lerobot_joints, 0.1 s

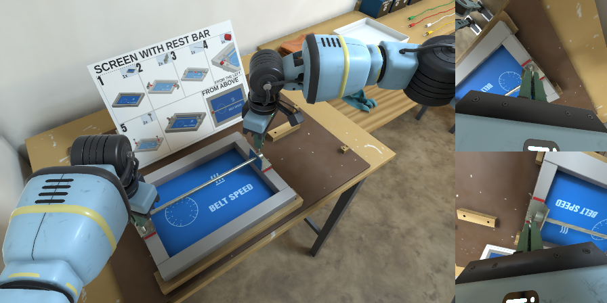R joints 111 -1 -100 53 -82 84 -156, 576 15 988, 0 0 -100, -50 87 0, 3. L joints 117 50 -107 84 -83 81 162, 544 354 986, 0 0 -100, 77 64 0, 4. Torso joints 472. Base. Camera 210 339 1532, 54 -34 -77, -55 -84 -2
{"right_j1.pos": 110.8, "right_j2.pos": -1.3, "right_j3.pos": -100.0, "right_j4.pos": 53.5, "right_j5.pos": -81.8, "right_j6.pos": 83.8, "right_j7.pos": -155.9, "right_grip.pos": 3, "left_j1.pos": 117.0, "left_j2.pos": 50.5, "left_j3.pos": -107.3, "left_j4.pos": 84.1, "left_j5.pos": -82.8, "left_j6.pos": 80.8, "left_j7.pos": 161.9, "left_grip.pos": 4, "t1.pos": 472.0, "forward.pos": 0.0, "left.pos": 0.0, "turn_left.pos": 0.0}

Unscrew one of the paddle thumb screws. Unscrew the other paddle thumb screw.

{"right_j1.pos": 110.7, "right_j2.pos": -1.2, "right_j3.pos": -99.9, "right_j4.pos": 53.6, "right_j5.pos": -81.7, "right_j6.pos": 83.8, "right_j7.pos": -155.8, "right_grip.pos": 0, "left_j1.pos": 116.9, "left_j2.pos": 50.7, "left_j3.pos": -107.2, "left_j4.pos": 84.4, "left_j5.pos": -82.9, "left_j6.pos": 80.6, "left_j7.pos": 162.0, "left_grip.pos": 0, "t1.pos": 472.4, "forward.pos": 0.0, "left.pos": -0.1, "turn_left.pos": 0.0}
